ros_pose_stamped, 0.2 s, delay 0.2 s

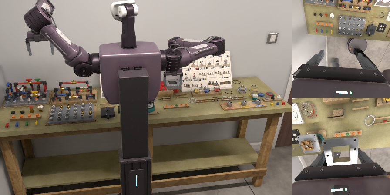R 397 -324 204, 0 0 -100, -3 -100 0, 95. L 314 465 497, 0 0 -100, 0 -100 0, 110. Base. Camera -1292 133 1064, 86 -14 -49, -16 -99 0
right_pose: {position: {x: 0.3969, y: -0.3236, z: 0.2044}, orientation: {x: -1.000, y: 0.015, z: -0.001, w: 0.001}}
right_gripper: {position: 0.0955}
left_pose: {position: {x: 0.3141, y: 0.4649, z: 0.4968}, orientation: {x: 1.000, y: 0.000, z: -0.002, w: 0.000}}
left_gripper: {position: 0.1100}
base: {forward: 0.0000, left: 0.0000, turn_left: 0.000}

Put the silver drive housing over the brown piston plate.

right_pose: {position: {x: 0.3858, y: -0.2258, z: 0.2092}, orientation: {x: -1.000, y: 0.007, z: 0.000, w: 0.000}}
right_gripper: {position: 0.0856}
left_pose: {position: {x: 0.3139, y: 0.4657, z: 0.4967}, orientation: {x: 1.000, y: 0.000, z: -0.001, w: 0.001}}
base: {forward: -0.0001, left: 0.0000, turn_left: 0.000}
